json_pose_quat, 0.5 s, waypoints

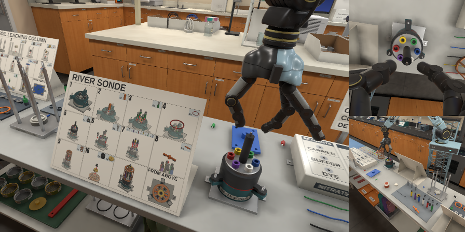R 428 -573 232, 0 0 -100, -16 -99 0, 36, tips 0 -31 175, 30 124 157, 0 29 178, -30 125 157. Base. Camera 3 -413 480, 86 6 -51, 11 -99 6
{"arm": {"position": [0.428, -0.573, 0.232], "rotation": [0.001, 0.997, -0.078, -0.001], "gripper": 0.036, "thumb": [0.000, -0.031, 0.175], "index": [0.030, 0.124, 0.157], "middle": [0.000, 0.029, 0.178], "ring": [-0.030, 0.125, 0.157]}, "base": [0.000, 0.000, 0.000]}

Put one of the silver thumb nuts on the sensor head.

{"arm": {"position": [0.513, -0.573, 0.252], "rotation": [0.001, 1.000, -0.025, -0.001], "gripper": 0.037, "thumb": [0.000, -0.032, 0.175], "ring": [-0.030, 0.124, 0.157]}}
